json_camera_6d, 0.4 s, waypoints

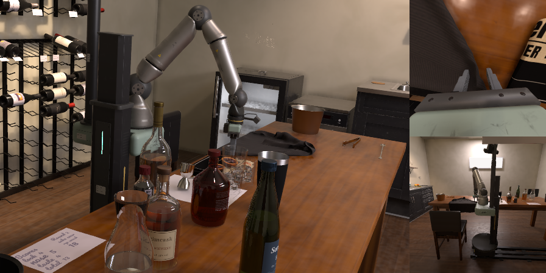R 115 60 2106, -8 97 25, -13 24 -96, 40. Base. Camera 1331, 8 -97 -24
{"arm": {"position": [0.115, 0.060, 2.106], "rotation": [0.988, 0.113, -0.106, -0.131, 0.236, -0.963], "gripper": 0.040}, "base": [0.000, 0.000, 0.000]}

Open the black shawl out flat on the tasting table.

{"arm": {"position": [0.117, 0.043, 2.102], "rotation": [0.988, 0.112, -0.109, -0.132, 0.234, -0.963], "gripper": 0.040}, "base": [0.000, 0.000, 0.000]}
